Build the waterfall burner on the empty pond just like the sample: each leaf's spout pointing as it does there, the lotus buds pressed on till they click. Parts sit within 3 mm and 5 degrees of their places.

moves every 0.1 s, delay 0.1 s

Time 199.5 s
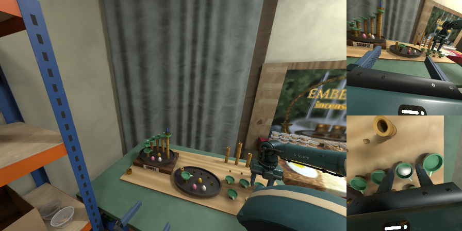C518 R603624356500600500592500460054e616544287 L483603316554493584584499446110e409612209 E462518

hold
R500500500500500500497
hold
R500500500500500500497
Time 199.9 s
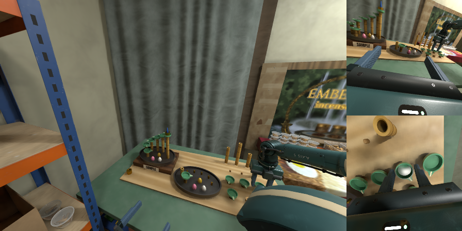C518 R603624356500600500592500460048e616544287 L483603316554493584584499446110e409612209 E462518

hold
R500500500500500500497
hold
R500500500500500500497
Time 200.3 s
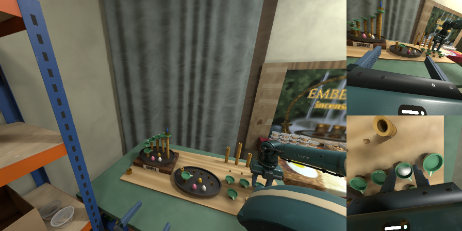C518 R603624356500600500592500460043e616544287 L483603316554493584584499446110e409612209 E462518

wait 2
R500496500
R500492500e501503497
R500490499
R500489500
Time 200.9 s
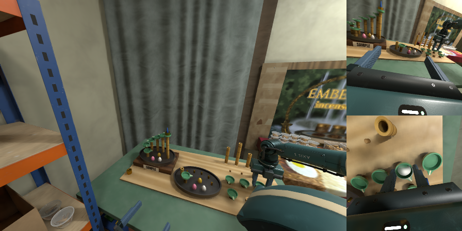C518 R603622356500600500592500460042e616544286 L483603316554493584584499446110e409612209 E462518

R500485500
R500480499
R500478499
R499478499
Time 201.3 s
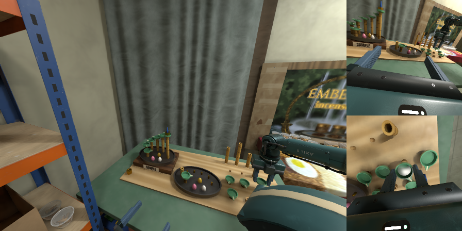C518 R603615356500600501592500460042e616543284 L483602316554493584584499446110e409612209 E462518

R494477501
R487476502500498500500e499501503
R473482504499496500500e498503509
R460490507499495500500
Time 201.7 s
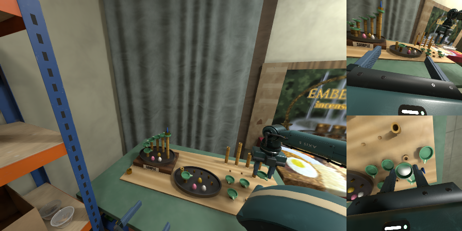C518 R600604356500600501592500461042e616541283 L483602316554493584584499446110e409612210 E462518

R453495510500494500500
R451497510500494500500
R451496511500494501500
R451497511500494501500
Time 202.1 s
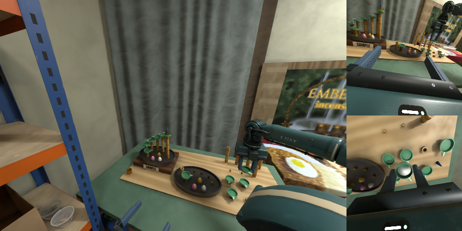C518 R581601360500600500595500469042e614543293 L483602316554493584584499446110e409612209 E462518

R451498510500494500500
R451498509500494500500
R452498508500494500500
R452498508500494500500
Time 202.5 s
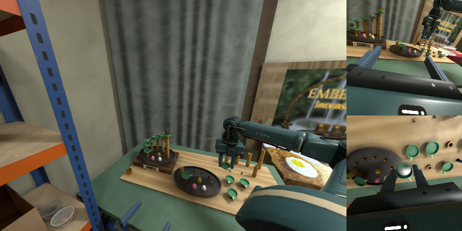C518 R560600364500600500598500478042e607545307 L483602316554493584584499446110e409612209 E462518

R451498510500494501500
R450498512500494501500
R450497512501494500500
R450497512501494500500
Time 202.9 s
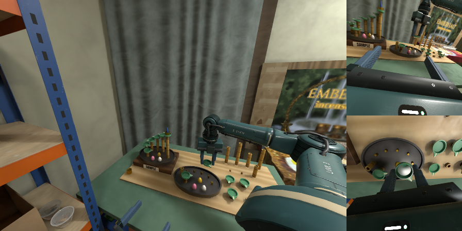C518 R538599369500600500599500487042e596548321 L483602316554493584584499446110e409612209 E462518

R451498510500494500500e463503528
R454500508500494500500e464501524
R465505506500495500500
R478509504500497501500
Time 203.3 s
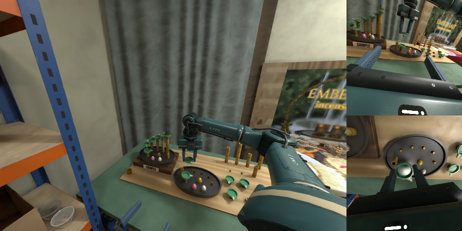C518 R517599373500600500600500496042e580551333 L483602316554493584584499446110e409612209 E462518

R490510502
R498509500
R501508500501500500500
R501507500
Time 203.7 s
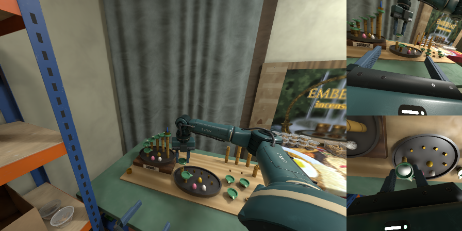C518 R511602374499600500600501499042e575552336 L483602316554493584584499446110e409612210 E462518

R500506499
R500505499
hold
R500501500
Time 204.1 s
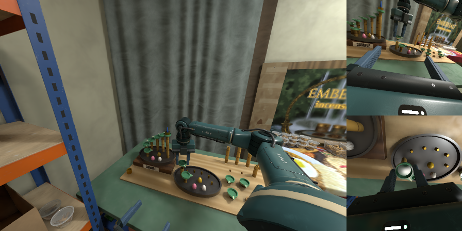C518 R511605374500600500600500499042e576553336 L483602316554493584584499446110e409612210 E462518

hold
hold
R500503500
R499506500500499500500
R499506500
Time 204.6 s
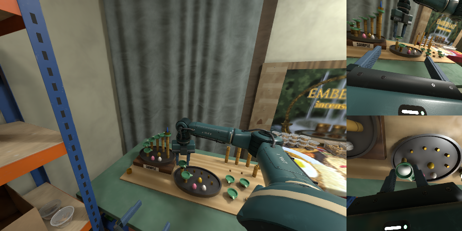C518 R511606374499600500600501499042e576553336 L483602316554493584584499446110e409612210 E462518

R499504500
R500503500
R500502500
R501502500
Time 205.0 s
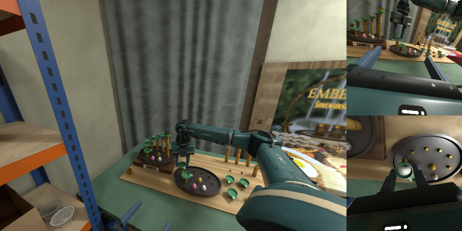C518 R511608374500600500600500500042e576553336 L483602316554493584584499446110e409612209 E462518

R501503500
hold
hold
hold
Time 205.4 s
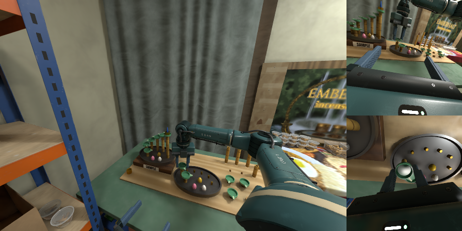C518 R511609374500600500600500500042e576554335 L483602316554493584584499446110e409612209 E462518

R499500500
R498501499
R499502499
R500503500
hold
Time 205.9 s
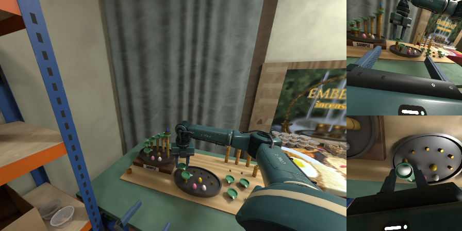C518 R510610374500600500600500500042e576554336 L483602316554493584584499446110e409612210 E462518

R499502501
hold
R500501500
hold
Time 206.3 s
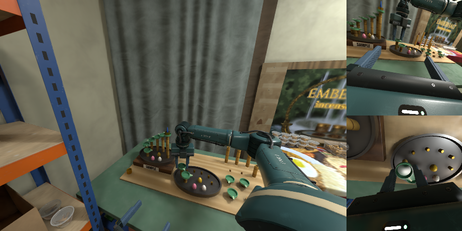C518 R510610374500600500600500500042e575554336 L483602316554493584584499446110e409612210 E462518

hold
R500501500500500500512
hold
hold
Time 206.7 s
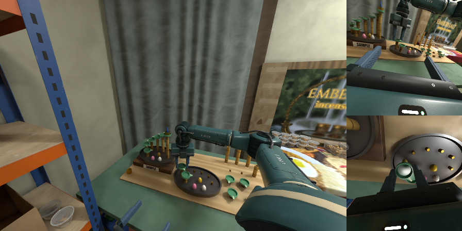C518 R510610374500600500600500500045e575554336 L483602316554493584584499446110e409612210 E462518

hold
R500495500
R499486500
R501478500
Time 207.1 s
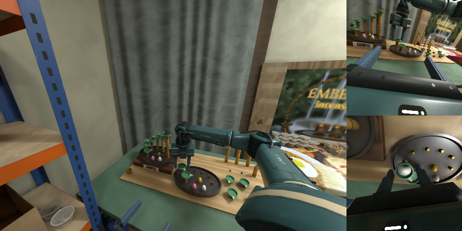C518 R510610374500600500600500500054e575554336 L483602316554493584584499446110e409612209 E462518

R503476499500501500500
R514479499499504500503
R530484499499507500500
R542490500500510500497
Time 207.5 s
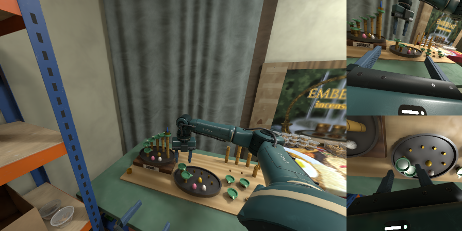C518 R513600374500600500600500497057e577551335 L483602316554493584584499446110e409612209 E462518

R548495501500512500500
R550499502500513500497
R550499503500513500500
R549499503500513500497
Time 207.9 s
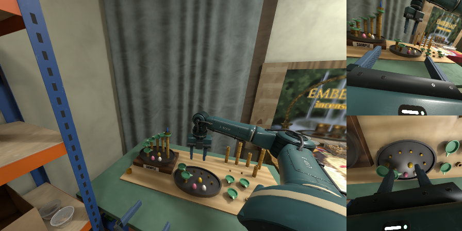C518 R533597374499600500598501480051e591549326 L483602316554493584584499446110e409612209 E462518

R549500502500513499500
R550501501500513499497
R551500501500513500500
R551500501500513500497
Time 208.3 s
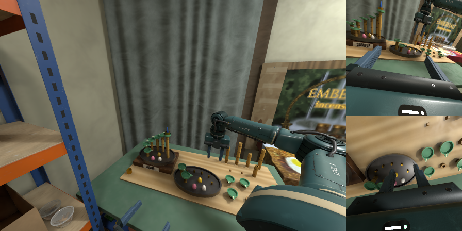C518 R555597375500600501592500461045e601547316 L483602316554493584584499446110e409612209 E462518

R550500500500513500500
R550500500500513500496e512499482
R551499501500513500500e510501484
R551499501500513500500
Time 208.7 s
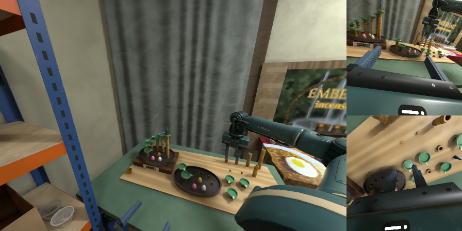C518 R577597375499600501583501444038e607545306 L483602316554493584584499446110e409612210 E462518

R550499501500513499500
R549499501500513499497
R548500501500512500500
R539506501500509500500
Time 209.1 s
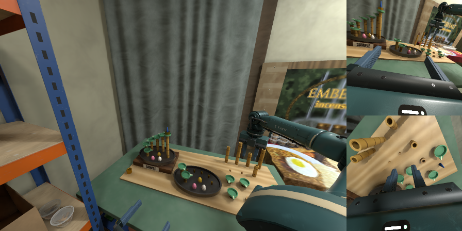C518 R599596376500600500570501428035e610544301 L483602316554493584584499446110e409612210 E462518

R523514500500506499500
R509518500
R504516501
R502512501
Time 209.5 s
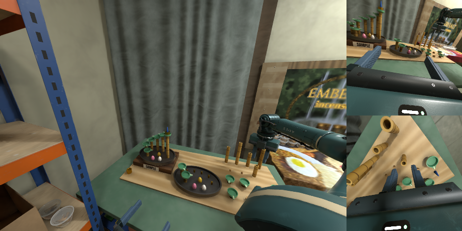C518 R610601376500600500562500422035e610543301 L483602316554493584584499446110e409612210 E462518

R499510501
R499509500
R499508500
R500506500
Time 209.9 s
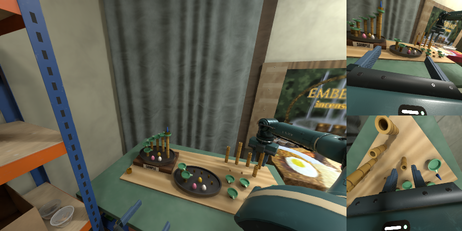C518 R611606376500600500562500422035e610544301 L483602316554493584584499446110e409612210 E462518

R500503500
hold
hold
R499504500
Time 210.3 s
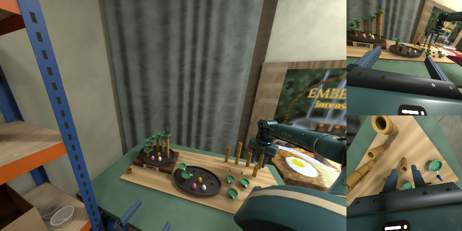C518 R611608376500600501562500422035e610544301 L483602316554493584584499446110e409612210 E462518

R499507501
R500509501
R500509500
R499508500
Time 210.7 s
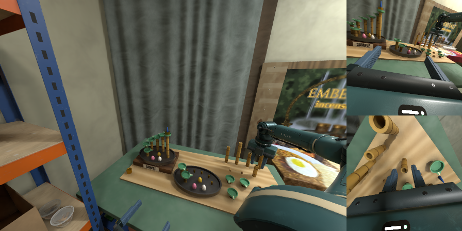C518 R610610376500600500562500422035e610544302 L483602316554493584584499446110e409612210 E462518

R499507500
R500507500
R500507500
R500504501
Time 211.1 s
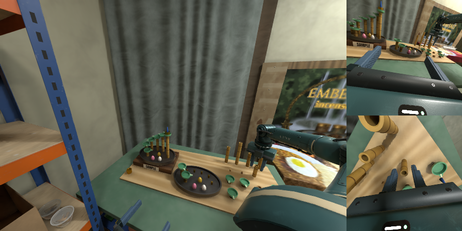C518 R610614376500600500562500422035e610544303 L483602316554493584584499446110e409612210 E462518

hold
hold
R500500500500500500497
hold
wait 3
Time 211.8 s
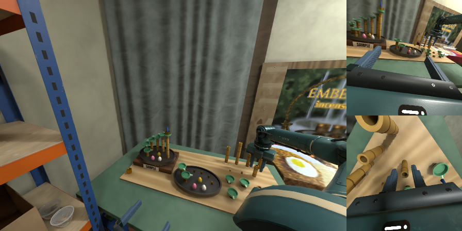C518 R610615377500600500563500422035e609544303 L483602316554493584584499446110e409612210 E462518

R500500500500500500497
hold
R500500500500500500497
hold
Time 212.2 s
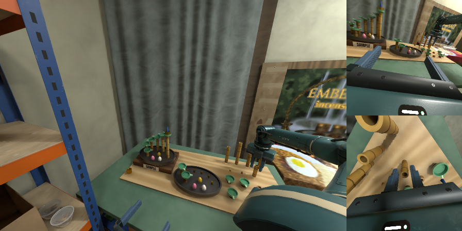C518 R610615377500600500563500422029e609544303 L483602316554493584584499446110e409612210 E462518

R500500500500500500497
hold
R500500500500500500497
hold
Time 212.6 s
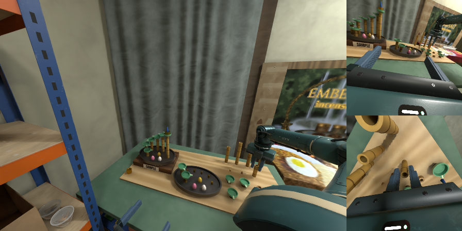C518 R610615377500600500563500422023e609544303 L483602316554493584584499446110e409612210 E462518

R500500500500500500497
hold
R500500500500500500497
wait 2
R500499500500500500497
R500496500
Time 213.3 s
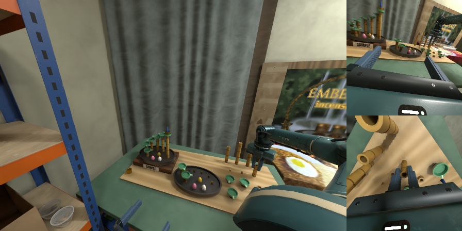C518 R610615377500600500563500422017e609544303 L483602316554493584584499446110e409612210 E462518

R500493499e502503497
R500491499
R500490499
R500486499
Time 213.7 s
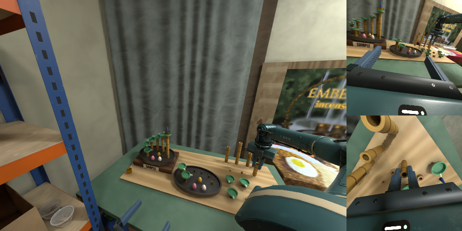C518 R610612376500600501562500422017e610545302 L483601316554493584584499446110e408612210 E462518

R499481499
R498477500
R496477500500501500500
R485480500500502500500
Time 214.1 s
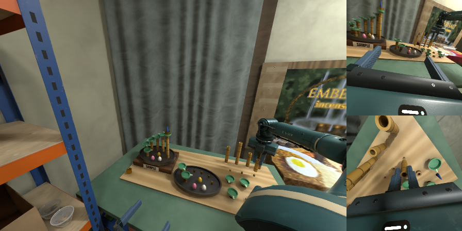C518 R610604376500600501563500422017e610544301 L483601316554493584584499446110e409612210 E462518

R470484501500503500500
R458491502500504500500
R452497503500505500500
R450498503500506501500
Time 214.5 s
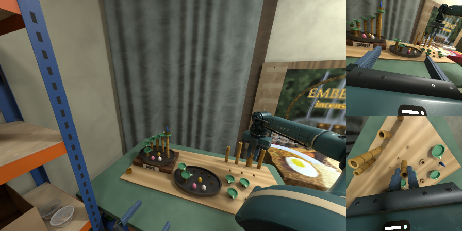C518 R598597376500600501559501419017e610543302 L483601316554493584584499446110e409612210 E462518

R449496503499506501500
R451497503499506500500
R451498503500505500500
R450499503500505500500
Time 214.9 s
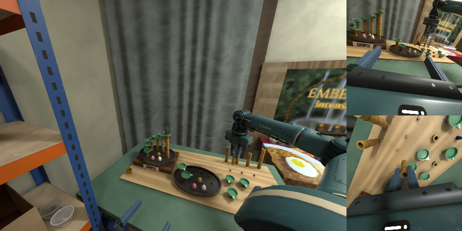C518 R576596378500600500551500414017e606545309 L483601316554493584584499446110e409612210 E462518

R449498504500506500500
R447497504500506501500
R446496502500505501500e477503525
R445497501500505500500e475502525
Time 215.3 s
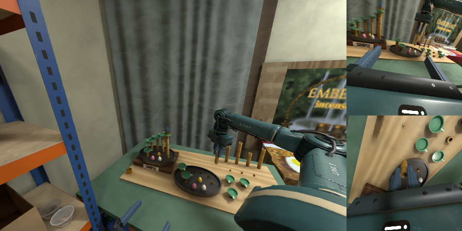C518 R554595379500600500544500410017e598548319 L483601316554493584584499446110e409612210 E462518

R446499502500505500500e471502525 Le502500499
R449500503500505500500
R452499503500506501500
R461505502500505501500
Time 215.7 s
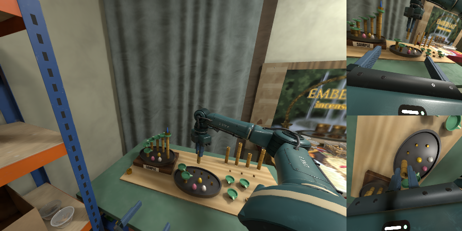C518 R530595380500600500537500407017e586550330 L483602316554493584584499446110e409612209 E462518

R473511501501503500500
R486516500
R495516499
R500513499
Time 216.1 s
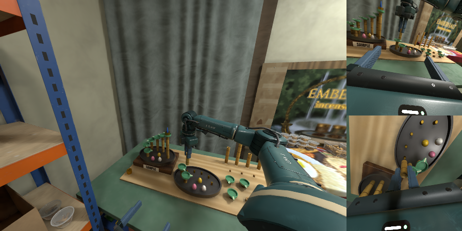C518 R518599381500600501532501405017e577552335 L483602316554493584584499446110e409612209 E462518

R502509500
R502507500
R501507499
R500507499
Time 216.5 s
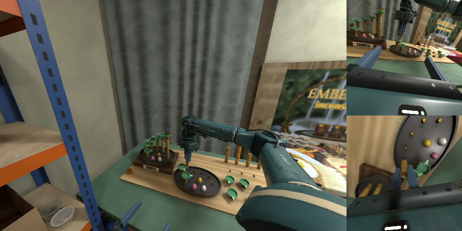C518 R518604381500600501532501405017e578553335 L483602316554493584584499446110e409612209 E462518

R500506500
hold
hold
hold
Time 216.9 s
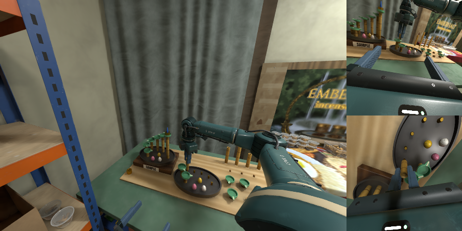C518 R518606380500600501532501405017e578553334 L483602316554493584584499446110e409612209 E462518

R501503500
R501505500
R501504500
R500503500
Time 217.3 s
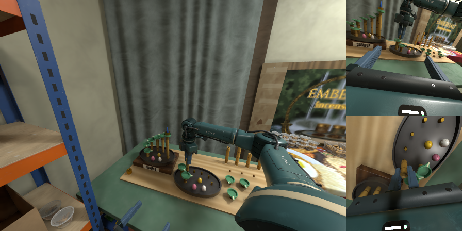C518 R518608380500600501532501405017e578554334 L483602316554493584584499446110e409612209 E462518

hold
R500502500
R499503500
R499503500
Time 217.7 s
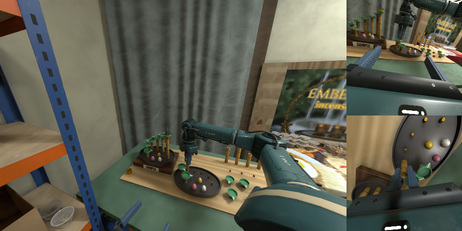C518 R518609380500600501532501405017e578554334 L483602316554493584584499446110e409612209 E462518

hold
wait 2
R501502500
R501504500
R501505501
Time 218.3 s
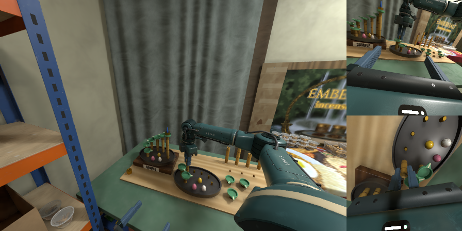C518 R518610380500600501532501405017e578554334 L483602316554493584584499446110e409612209 E462518

R501505501
R500504500
R500503500
R500503500
